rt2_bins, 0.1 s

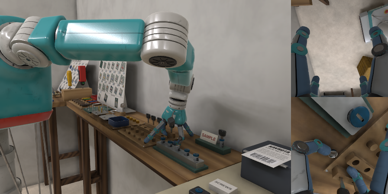R 419 -415 -1, 1 21 -98, 34 92 20, 44, tips 0 -29 111, 96 0 108, 0 29 111, -96 0 109. L 269 502 236, 0 0 -100, 42 -91 0, 126, tips 0 73 123, 73 0 123, 0 -73 123, -73 0 123. Base. Camera -240 -864 294, 75 64 -18, 65 -76 0

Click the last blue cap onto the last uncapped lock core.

0 128 129 128 128 128 128 166 128 128 128 128 128 128 128 128 128 128 128 128 128 128 128 128 128 128 0 128 128 128 128 128 128 128 128 128 128 128 128 128 128 128
